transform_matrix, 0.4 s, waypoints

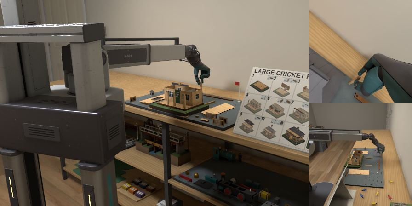R 916 -189 88, 1 0 -100, 92 -38 1, 3, tips 15 32 122, 16 62 122, 7 36 86, -8 32 78, -18 32 70. Base. Camera -1055 -818 550, 87 42 -27, 42 -91 -5
matrix: 0.380 0.925 0.007 0.916 0.925 -0.380 -0.001 -0.189 0.002 0.007 -1.000 0.088; gripper: 0.003; thumb: 0.015 0.032 0.122; index: 0.016 0.062 0.122; middle: 0.007 0.036 0.086; ring: -0.008 0.032 0.078; little: -0.018 0.032 0.070
base: 0.000 0.000 0.000

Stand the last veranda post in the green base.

matrix: 0.381 0.925 0.007 0.915 0.925 -0.381 -0.001 -0.190 0.002 0.007 -1.000 0.077; gripper: 0.000; thumb: 0.015 0.034 0.121; index: 0.016 0.061 0.122; ring: -0.009 0.032 0.078; little: -0.018 0.032 0.071
